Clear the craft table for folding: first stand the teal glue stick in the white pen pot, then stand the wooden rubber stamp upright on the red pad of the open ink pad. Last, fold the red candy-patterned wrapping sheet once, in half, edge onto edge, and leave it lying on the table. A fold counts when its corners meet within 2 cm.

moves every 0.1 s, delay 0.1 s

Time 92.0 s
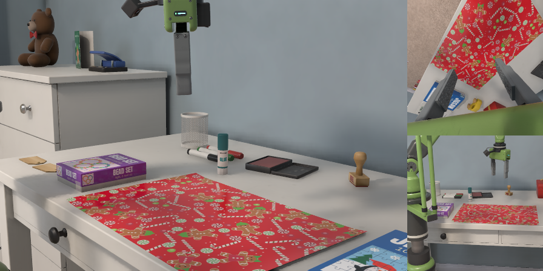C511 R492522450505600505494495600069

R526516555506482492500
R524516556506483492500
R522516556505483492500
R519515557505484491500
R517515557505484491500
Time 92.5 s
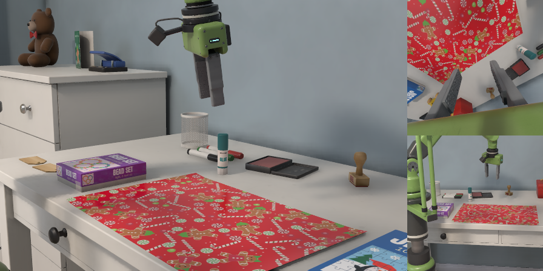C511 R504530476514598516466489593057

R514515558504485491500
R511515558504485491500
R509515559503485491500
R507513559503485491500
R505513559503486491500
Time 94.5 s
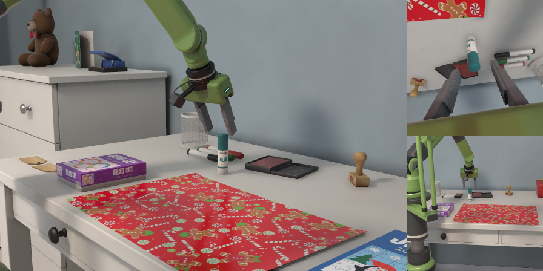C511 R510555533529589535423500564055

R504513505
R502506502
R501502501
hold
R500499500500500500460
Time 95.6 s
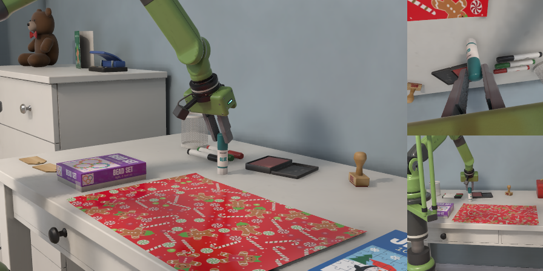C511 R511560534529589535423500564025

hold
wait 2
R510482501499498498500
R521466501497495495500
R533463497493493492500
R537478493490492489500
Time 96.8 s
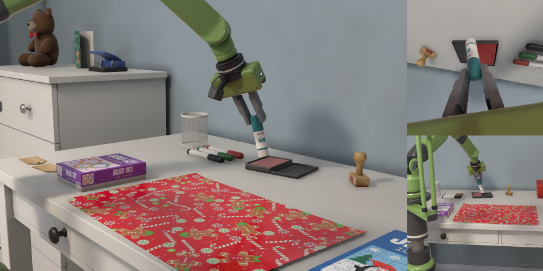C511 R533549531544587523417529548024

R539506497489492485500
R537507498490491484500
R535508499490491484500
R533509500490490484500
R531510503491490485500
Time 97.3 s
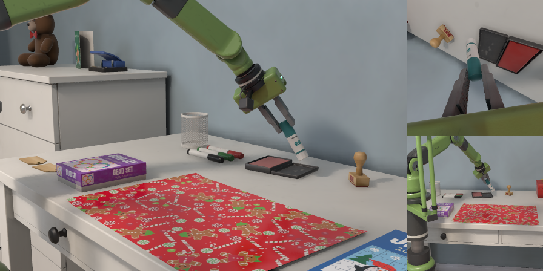C511 R551552529562577516422556529024

R529511504491489485500
R527511505491489485500
R524512505492488485500
R522513506492488485500
R520516504492488485500
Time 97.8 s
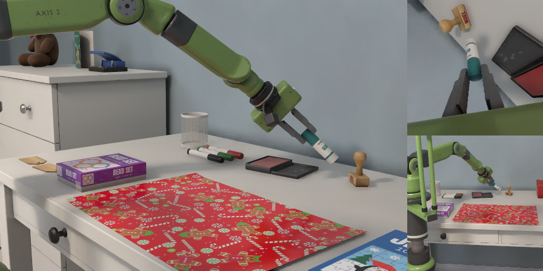C511 R564557531576563517435576506024

R517517504492488485500
R514519500492488485500
R511519498493489486500
R507514496495492491500
hold
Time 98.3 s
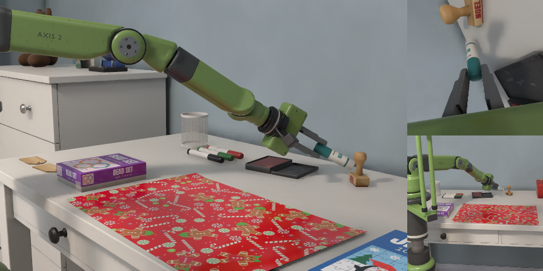C511 R571565532584547526456588485024

R502500500
R501500501500500500500
hold
hold
hold
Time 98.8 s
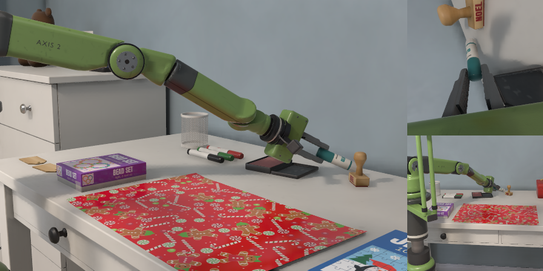C511 R572567532585544528459589482024

R501502494500502500500
R502504487500504500500
R503504483500505500500
R504501483500506499500
R503499484500506499500
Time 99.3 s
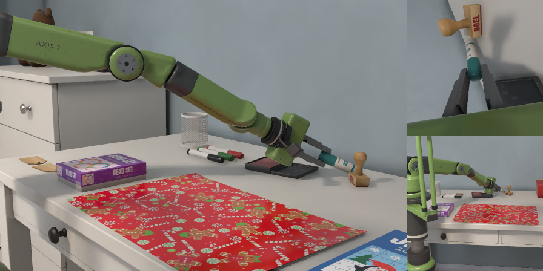C511 R573568528586545524458589484024

R502500484500507499500
R500500485500508499500
R498501485499509500500
R497499484499510500500
R496499485500510500500
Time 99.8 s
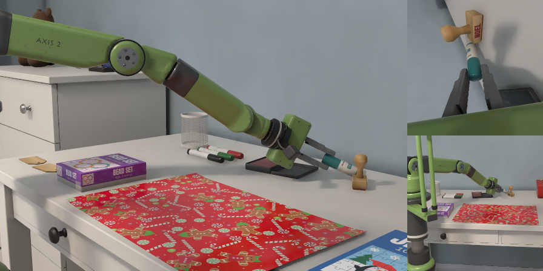C511 R573568521589544514457590489024

R494500486500511500500
R493500487500511500500
R492500488500510500500
R492500488500510500500
R491501489500510500500
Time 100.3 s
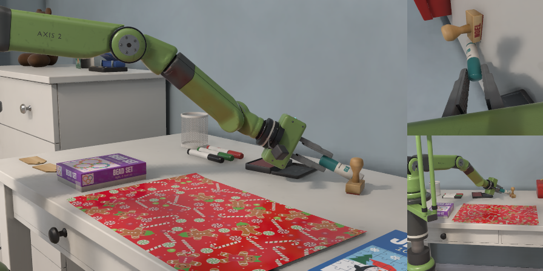C511 R570568514590544499456590496024

R490500489500510500500
R490500489500510500500
R489500490500510500500
R489500491500509500500
R488500491500508500500
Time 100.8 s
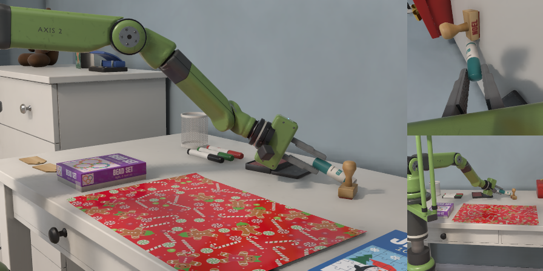C511 R566568510589544485456590503024

R491500492
hold
R499500499500501500500
hold
hold
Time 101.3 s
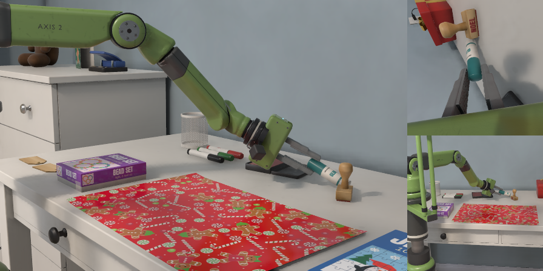C511 R563568507587544479456590506024

hold
R500484518503498500500
R498469536506496500500
R496460552510494500500
R494465555512493500500
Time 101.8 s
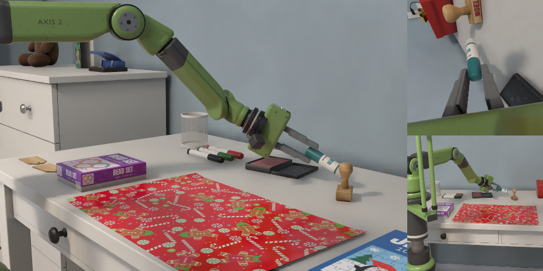C511 R562561515588545484456589509024

R492468559515492501500
R489471560516491502500
R485472561517491503500
R482474560516491504500
R479475560517491506500
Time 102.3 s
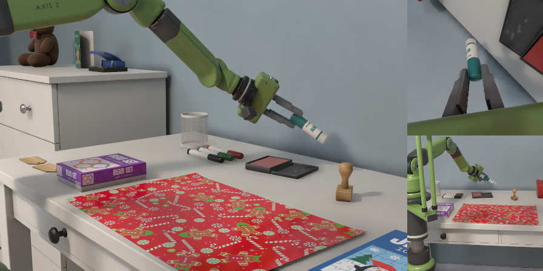C511 R557547543587548507452584524024

R476477560517490507500
R472479558516490509500
R469480556515491510500
R466481555514492512500
R462483554513492513500
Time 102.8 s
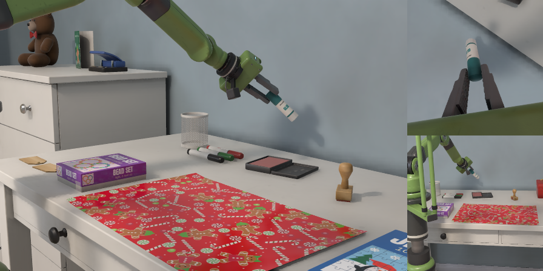C511 R545536571578554533437568537024

R459483551512492515500
R455485549511493517500
R451487546510494519500
R449490542507496521500
R448492536504498521500
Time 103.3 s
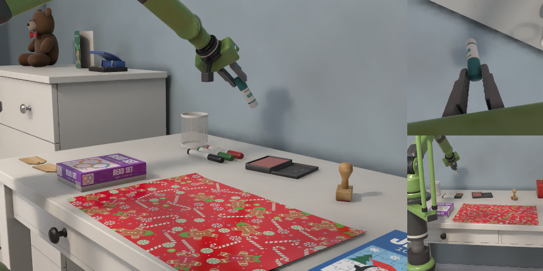C511 R524530594557564551418542539024

R448494531502500522500
R451496525500503521500
R454498519497506521500
R460502514495509520500
R468504510494511518500
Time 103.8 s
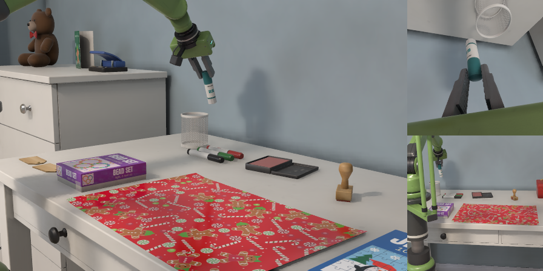C511 R501527607535579550410512543024

R479509508493514514500
R487512507493516511500
R494510506495512506500
hold
hold
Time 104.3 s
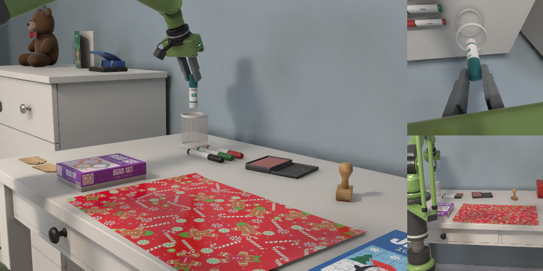C511 R493531610528589536420501560024

hold
R501522502
R502544504
R502562504500500501500
R503559504
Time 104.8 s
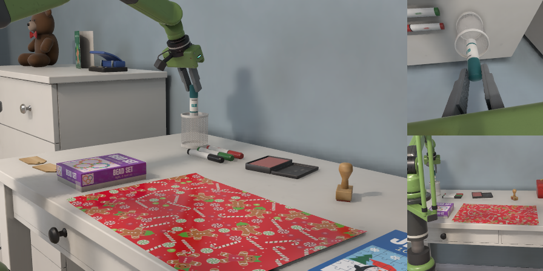C511 R493542611527589536420500560024

R502548503
R501535502501500500515
R501517501501500500509
hold
R501500500
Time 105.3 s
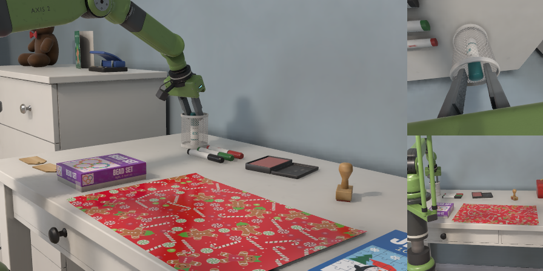C511 R494559612527589536420499560033

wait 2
R499481499
R499462497500500499505
R500446491500501499500
R504450482498504499511
R519467470497509497500
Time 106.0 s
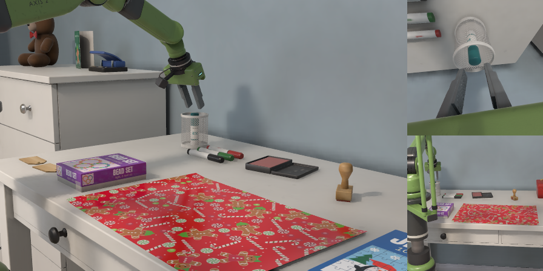C511 R494548611528589537420500560038

R534489460496514494508
R545505453496517493500
R547508453496518492506
R547509452496518492500
R545508452497518492500
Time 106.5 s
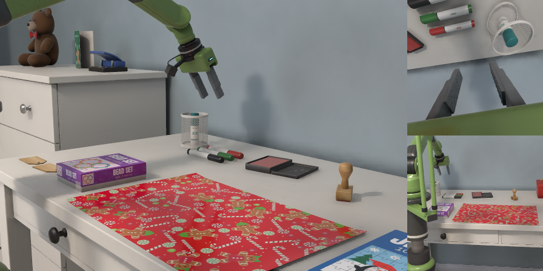C511 R509541593542588524435510576057

R544506451498517491500
R544504449498516490500
R543503448498516490500
R541502449499516490505
R540501448500515489500
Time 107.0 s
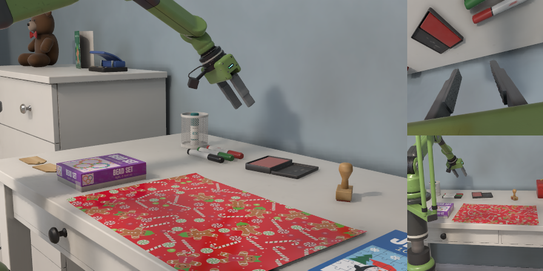C511 R529544569558581507460520589057

R539501447501514489500
R537501445501514489497
R536500445502514489500
R533501445503512489500
R533502445504511488500
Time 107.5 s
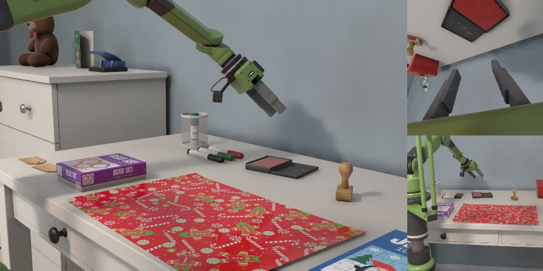C511 R547544544571570493486524596059

R530503444504510489500
R528505444505510489500
R524507444506509491500
R521510443507508492500
R516514442508507493500
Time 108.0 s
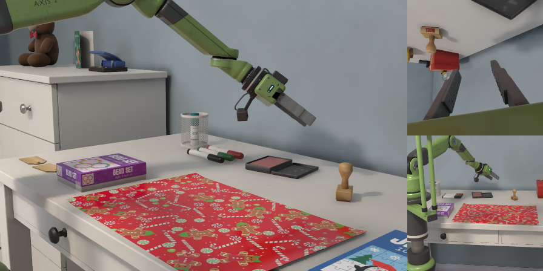C511 R561546518580558485506517598059

R512517442509506494500
R509520443510505496500
R507520447509505498500
R504514464506503499500
R502507484
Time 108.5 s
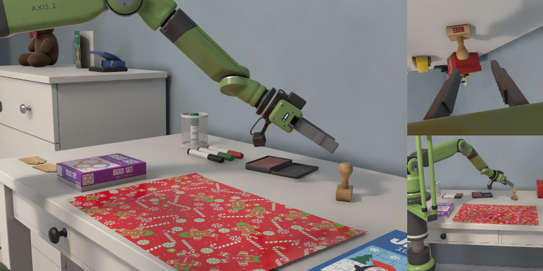C511 R567554491583553485516503599059

hold
hold
hold
R506509500500500500503
R512518499500500500495
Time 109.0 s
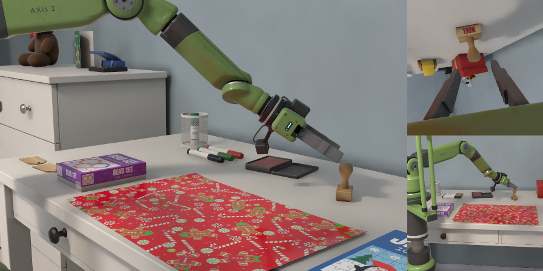C511 R567556487583553485517500599059

R516526498
R517524498
R514518499500500500506
R510510499
hold
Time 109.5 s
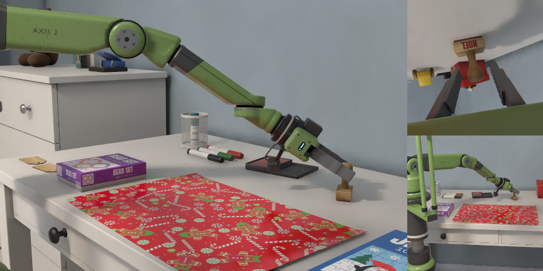C511 R574566486583553485517500599054

hold
hold
R500500500500500500460
R500500500500500500460
R500500500500500500460
R500500500500500500460
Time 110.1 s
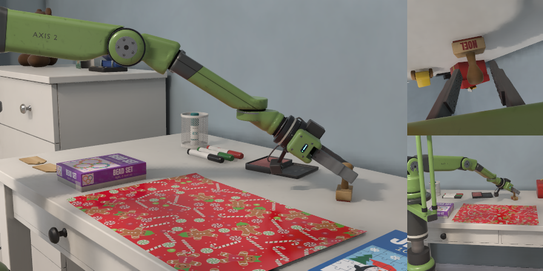C511 R575567486583553485517500599049

R500500500500500500463
hold
hold
hold
R498482506
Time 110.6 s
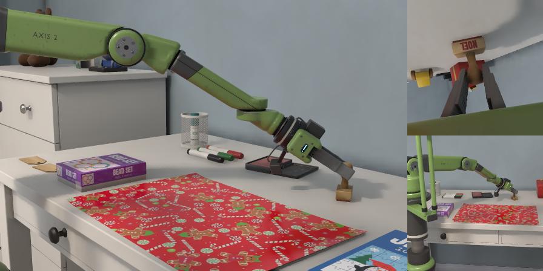C511 R575567486583553485517500599026

R496466513
R491463529501500501500
R485478543
R481489554500500502500
R480494555
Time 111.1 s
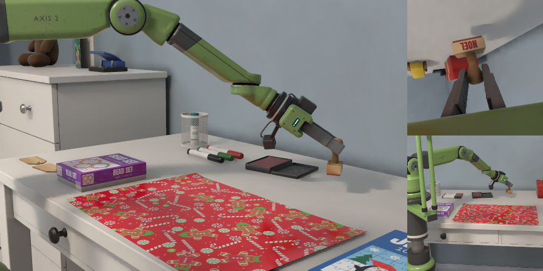C511 R571556498583554486517500599026

R478497553500500501500
R477498552
R475499552
R474500551
R471503550
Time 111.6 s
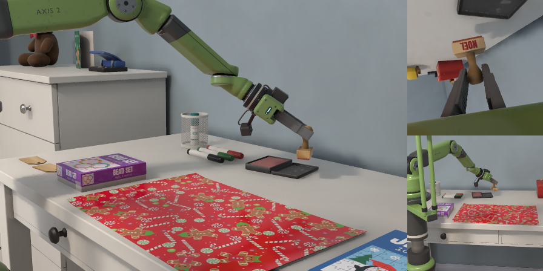C511 R560554522582555486517500599026

R470504549500499499500
R469504548500499498500
R470504543500499498500
R479503530
hold
